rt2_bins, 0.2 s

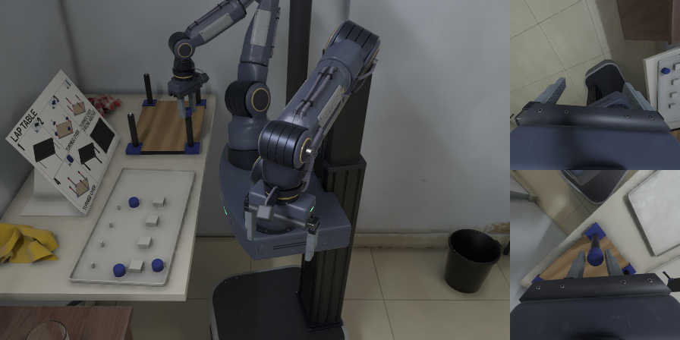R 239 -311 152, 0 0 -100, 73 68 0, 37. L 123 448 268, 0 0 -100, 78 -62 0, 110. Base. Camera 303 1082 918, -16 -79 -59, -98 20 0

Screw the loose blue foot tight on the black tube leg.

0 128 128 128 128 128 197 170 128 128 128 128 128 128 0 128 128 128
